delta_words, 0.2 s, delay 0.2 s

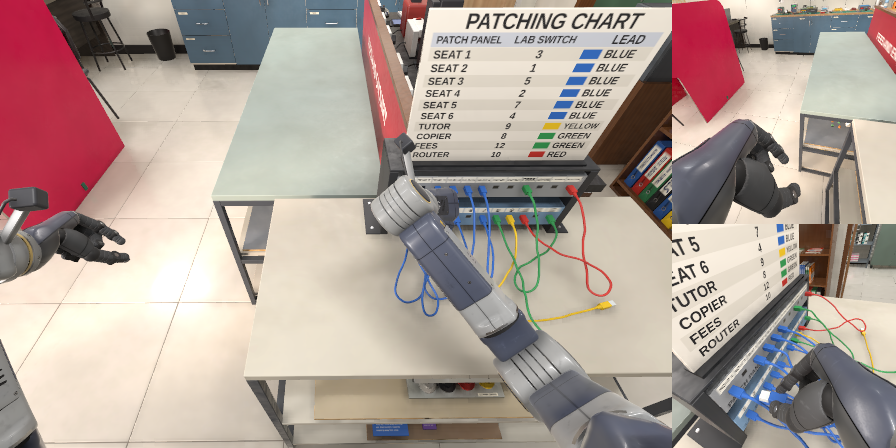R 182 472 494, -11 76 64, 99 3 14, 2, tips 16 34 125, 16 57 127, 7 45 63, -10 43 55, -22 42 51. L -369 431 344, 45 85 28, 53 0 -84, 15, tips 15 -26 124, 15 -68 126, 6 -43 74, -10 -40 66, -21 -39 60. Base. Head 0 47. Camera 1493, 0 73 68, 100 0 0

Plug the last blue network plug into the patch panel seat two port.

R right 26 down 17 away 42 tipnear 1 cw 10 close 2t502520493i503480492m500500500r500501500l500500500 L right 0 open 1t500500500i500501500m500500500r499500500l500500500 B500500500 E499500
